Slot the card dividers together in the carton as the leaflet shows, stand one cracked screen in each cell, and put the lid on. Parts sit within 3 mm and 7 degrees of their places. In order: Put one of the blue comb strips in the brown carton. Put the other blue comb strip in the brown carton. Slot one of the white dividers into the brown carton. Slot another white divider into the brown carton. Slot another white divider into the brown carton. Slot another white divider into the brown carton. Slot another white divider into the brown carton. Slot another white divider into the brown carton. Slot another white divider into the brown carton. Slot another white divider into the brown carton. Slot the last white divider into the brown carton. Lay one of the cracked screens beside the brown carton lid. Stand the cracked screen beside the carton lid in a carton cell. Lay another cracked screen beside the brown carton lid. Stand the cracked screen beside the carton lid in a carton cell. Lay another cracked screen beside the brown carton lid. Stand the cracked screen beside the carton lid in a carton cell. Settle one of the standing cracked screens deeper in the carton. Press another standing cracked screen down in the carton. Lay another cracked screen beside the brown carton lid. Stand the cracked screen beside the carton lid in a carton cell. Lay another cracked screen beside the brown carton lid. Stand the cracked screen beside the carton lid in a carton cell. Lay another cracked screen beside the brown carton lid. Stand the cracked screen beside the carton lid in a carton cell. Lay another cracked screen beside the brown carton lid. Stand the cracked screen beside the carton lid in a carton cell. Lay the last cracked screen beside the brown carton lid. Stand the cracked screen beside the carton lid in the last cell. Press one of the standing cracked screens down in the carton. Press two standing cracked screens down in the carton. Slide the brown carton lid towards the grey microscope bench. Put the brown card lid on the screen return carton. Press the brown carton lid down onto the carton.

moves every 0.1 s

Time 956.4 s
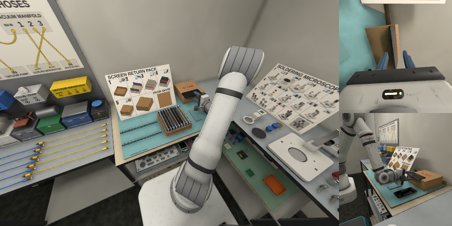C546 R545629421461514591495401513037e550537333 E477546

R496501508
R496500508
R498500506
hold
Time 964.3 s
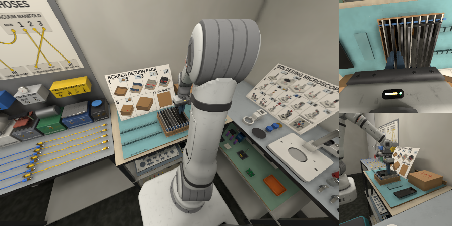C546 R518632378498600499408498461006e521518304 E477546

R500507499
R500507499
R500506500
hold
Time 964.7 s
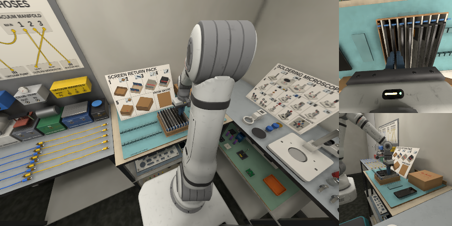C546 R518635378498600499408498461006e521519306 E477546

R500501500
hold
hold
R500499500500500500514
R500499500500500500504
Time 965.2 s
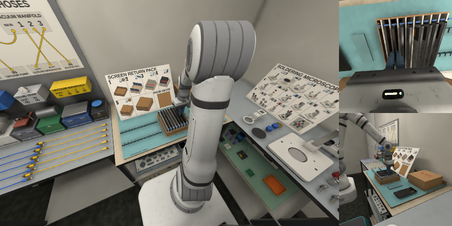C546 R518636378498600499408498461006e521519306 E477546

hold
hold
hold
hold
hold
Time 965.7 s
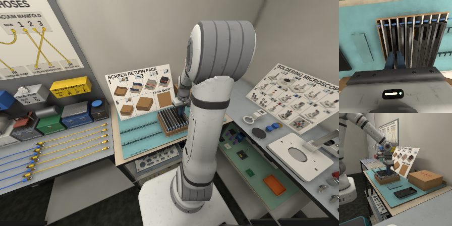C546 R518635378498600499408498461009e521519306 E477546

R500497500
R500493500
R500490500
R500490500
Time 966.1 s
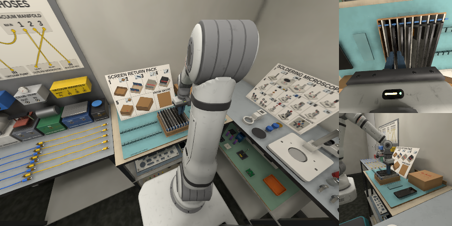C546 R518632378498600499408498461009e521519305 E477546

R500490501
R501489501
R505486503
R511484505
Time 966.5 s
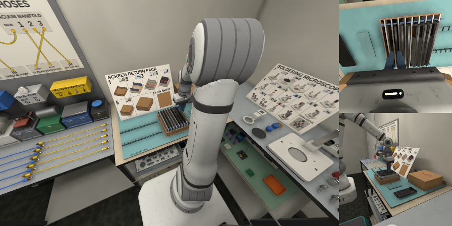C546 R519627379498600499408498461009e521518302 E477546

R523490510
R534497516
R544501521
R550501524500500499540
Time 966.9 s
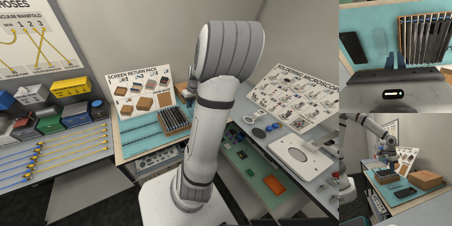C546 R534626385498600499408497461009e525519306 E477546

R554502524501500498540
R555503525501500498540
R554502524501500499540
R552501523501500499540
